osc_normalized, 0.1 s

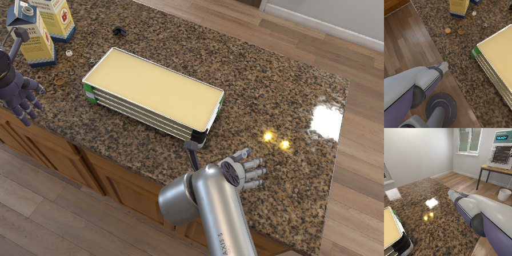R 493 -176 1110, 50 28 -82, 40 -92 -7, 34, tips 61 114 82, 33 159 105, 6 171 110, -22 160 106. L 459 249 1167, 9 -69 -72, -7 -72 69, 34, tips 61 -114 82, 33 -159 106, 5 -170 111, -22 -160 106. Camera 188 -155 1743, 52 11 -85, 32 -94 8

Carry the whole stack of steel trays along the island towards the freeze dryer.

[0.017, 0.012, -0.018, 0.044, -0.041, 0.062, 0.36, 0.000, 0.000, 0.000, 0.000, 0.000, 0.000, 0.000, 0.000, 0.000, 0.000, 0.000, 0.000, 0.053, 0.063, -0.045, -0.093, -0.023, -0.047, 0.36, 0.000, 0.000, 0.000, 0.000, 0.000, 0.000, 0.000, 0.000, 0.000, 0.000, 0.000, 0.000]
